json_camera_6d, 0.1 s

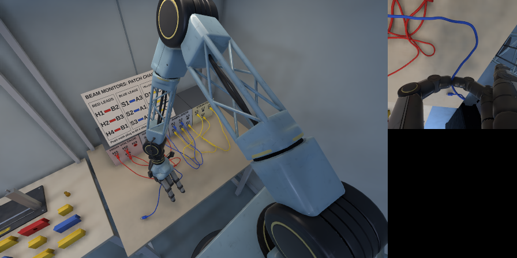R -157 280 893, 1 80 61, 80 35 -48, 0, tips 0 -12 157, 30 103 173, 0 7 160, -30 93 177. Camera 952, 0 -67 -75
{"arm": {"position": [-0.157, 0.280, 0.893], "rotation": [0.593, -0.494, 0.636, 0.805, 0.352, -0.478], "gripper": 0.000, "thumb": [0.000, -0.012, 0.157], "index": [0.030, 0.103, 0.173], "middle": [0.000, 0.007, 0.160], "ring": [-0.030, 0.093, 0.177]}}

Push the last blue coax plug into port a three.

{"arm": {"position": [-0.127, 0.284, 0.918], "rotation": [0.637, -0.473, 0.609, 0.771, 0.385, -0.508], "gripper": 0.000, "thumb": [0.000, -0.005, 0.153], "index": [0.030, 0.107, 0.171], "middle": [0.000, -0.005, 0.153], "ring": [-0.030, 0.093, 0.177]}}
